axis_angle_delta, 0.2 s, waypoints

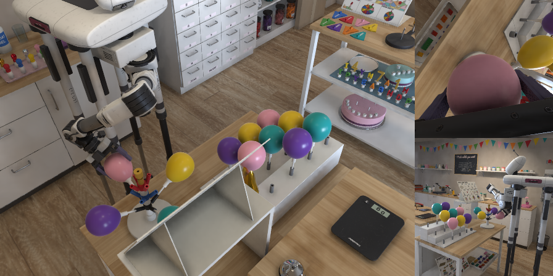R 356 -297 955, 66 24 -71, 43 65 62, 106. Base. Camera 1250 -767 2004, -47 54 -70, 78 63 -5

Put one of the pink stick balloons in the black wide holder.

position: 0.1 0.0 -0.1; rotation: -0.65 0.17 -0.74 0.1; gripper: 11.0
base: 0.0 0.0 0.0
